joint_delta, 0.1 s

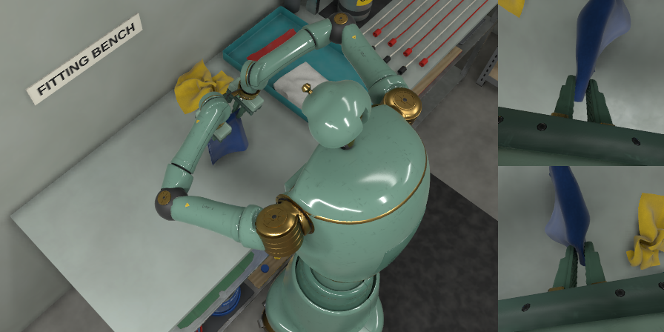R joints 107 26 -102 104 104 -81 13, 543 -51 936, 22 14 -97, 97 0 22, 12. L joints 80 25 -70 105 103 -118 21, 543 64 936, 22 -10 -97, -97 0 -22, 16. Torso joints 289. Base. Camera -160 648 2330, 34 -36 -87, -72 -69 1

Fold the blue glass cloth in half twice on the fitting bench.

R491493504467464509481498 L491494515471450518455497 B500500500
